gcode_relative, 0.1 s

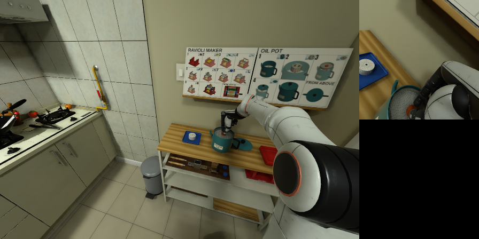R 701 2 940, 3 1 -100, 98 22 4, 0, tips 22 53 176, 23 81 178, 9 62 105, -14 57 94, -31 55 85. Camera 30 173 1419, 83 16 -53, 19 -98 0

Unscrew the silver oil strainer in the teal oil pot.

G91 G1 X0.0 Y0.0 Z0.0 A0.0 B0.0 C0.0 S15.2
M100 (thumb) 0.1 -5.3 0.2
M100 (index) -0.1 6.2 0.4
